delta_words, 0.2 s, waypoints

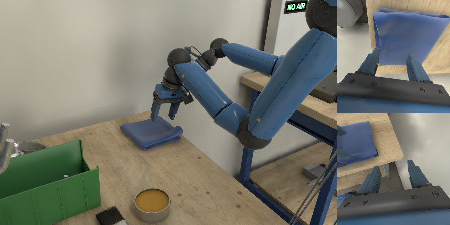R 39 496 1147, -71 69 -13, -34 -18 92, 61. L -14 532 986, -23 96 14, -87 -14 -47, 62. Camera 1502, 1 47 89, 100 -1 0

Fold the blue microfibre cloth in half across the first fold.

R up 1 L right 15 up 39 near 4 tipaway 3 cw 1 tipleft 4 open 32
